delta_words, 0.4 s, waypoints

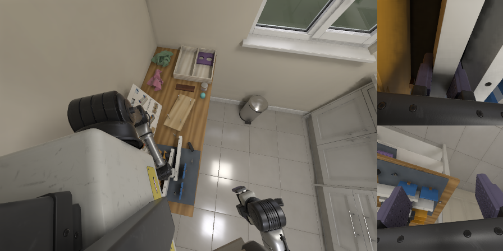R 230 617 -111, 0 100 0, 34 0 -94, 94. L -135 899 14, 0 100 0, 99 0 -16, 22. Base. Head 70 69. Camera 1807, 0 93 36, 100 0 0

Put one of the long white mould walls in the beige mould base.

R right 0 L right 2 up 99 away 13 tipaway 0 close 22 B500500500
